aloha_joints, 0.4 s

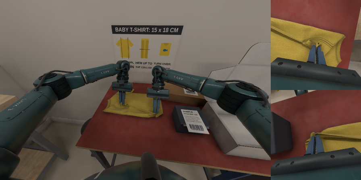R joints 85 13 -91 64 -67 106 -126, 446 -62 32, -54 0 -84, 0 100 0, 4. L joints 85 23 -87 68 -80 105 -136, 491 137 33, -37 2 -93, 6 100 0, 5. Torso joints 282. Base. Head 7 38. Camera 115 10 423, 78 9 -61, 12 -99 0
[1.481, 0.397, -1.519, 1.185, -1.392, 1.838, -2.378, 0.04, 1.487, 0.235, -1.595, 1.119, -1.171, 1.852, -2.203, 0.04, 0.282, 0.000, 0.000, 0.000, 0.120, 0.659]

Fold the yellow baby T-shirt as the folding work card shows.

[1.476, 0.453, -1.512, 1.288, -1.382, 1.833, -2.329, 0.06, 1.502, 0.257, -1.623, 1.203, -1.134, 1.813, -2.150, 0.06, 0.280, 0.016, -0.005, 0.000, 0.120, 0.660]
